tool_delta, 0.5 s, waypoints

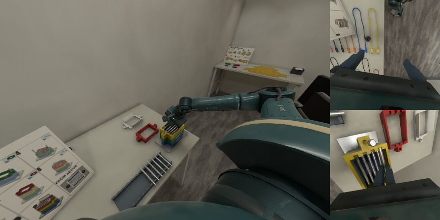R 27 470 477, -32 89 32, -67 -45 59, 7. L -431 354 -274, 0 100 0, 58 0 -81, 110. Base. Head -36 37. Camera 581, 0 61 80, 100 0 0

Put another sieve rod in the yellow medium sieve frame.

R500499503500503501514 L500500501 B500500500
